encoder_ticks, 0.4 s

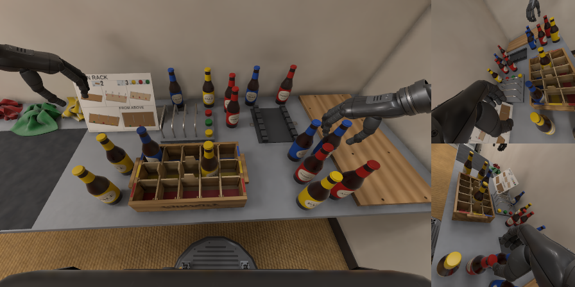R joints 87 88 -77 115 111 -66 -30, 369 -335 1073, 0 0 -100, 57 82 0, 43, tips 15 18 124, 21 76 126, 4 76 126, -13 76 122, -28 79 109. L joints 93 77 -72 91 118 -77 -39, 441 379 1145, 5 -7 -100, -57 82 -9, 40, tips 15 -19 125, 21 -74 125, 4 -74 126, -13 -75 122, -28 -76 110. Torso joints 338. Base. Head 0 52. Camera 72 0 1422, 61 0 -79, 0 -100 0
3042,3046,1172,3358,3316,1300,1708,43,15,18,124,21,76,126,4,76,126,-13,76,122,-28,79,109,3101,2926,1230,3086,3388,1170,1601,40,15,-19,125,21,-74,125,4,-74,126,-13,-75,122,-28,-76,110,338,0,0,2048,2048,2634

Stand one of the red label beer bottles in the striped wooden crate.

2998,3061,1145,3356,3303,1355,1670,43,15,18,124,21,76,126,4,76,126,-13,76,121,-28,79,109,3101,2926,1230,3086,3388,1170,1601,40,15,-20,125,21,-74,125,4,-74,126,-13,-75,122,-28,-76,110,338,0,0,2048,2047,2635
